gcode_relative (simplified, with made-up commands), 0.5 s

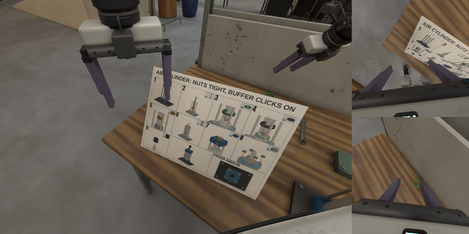R 594 -570 189, 52 -1 -85, -2 -100 0, 68. L 440 16 261, 0 0 -100, 0 -100 0, 128. Base. Camera 147 -16 498, 66 -14 -74, -20 -98 0

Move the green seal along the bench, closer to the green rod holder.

T1 G91 G1 X39.0 Y-52.4 Z-66.6 A0.0 B-5.6 C-29.2 S68.0
